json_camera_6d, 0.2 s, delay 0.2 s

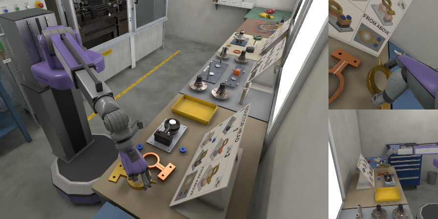R -92 248 740, -7 79 61, 65 50 -57, 80, tips 14 2 123, 24 97 121, 6 96 123, -8 29 64, -17 31 56. Camera 1594, 4 -78 -62
{"arm": {"position": [-0.092, 0.248, 0.740], "rotation": [0.761, -0.355, 0.544, 0.645, 0.505, -0.573], "gripper": 0.080, "thumb": [0.014, 0.002, 0.123], "index": [0.024, 0.097, 0.121], "middle": [0.006, 0.096, 0.123], "ring": [-0.008, 0.029, 0.064], "little": [-0.017, 0.031, 0.056]}}

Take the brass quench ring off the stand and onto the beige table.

{"arm": {"position": [-0.096, 0.289, 0.768], "rotation": [0.769, -0.333, 0.546, 0.632, 0.522, -0.572], "gripper": 0.065, "thumb": [0.017, 0.059, 0.104], "index": [0.022, 0.069, 0.123], "middle": [0.005, 0.059, 0.116], "ring": [-0.008, 0.029, 0.063], "little": [-0.017, 0.031, 0.057]}}
